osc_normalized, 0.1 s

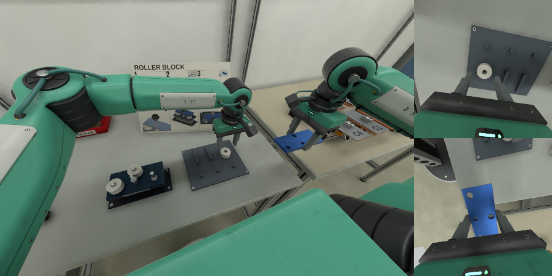R 309 -412 146, 0 0 -100, 100 -5 0, 59. L 430 -230 65, 0 0 -100, 4 100 0, 54. Base. Camera 129 -32 464, 65 -25 -72, -36 -93 0

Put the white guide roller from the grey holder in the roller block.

[0.000, 0.000, 0.000, 0.000, 0.000, 0.000, 0.11, -0.002, 0.001, -0.015, 0.000, 0.000, 0.000, 0.02, 0.000, 0.000, 0.000]
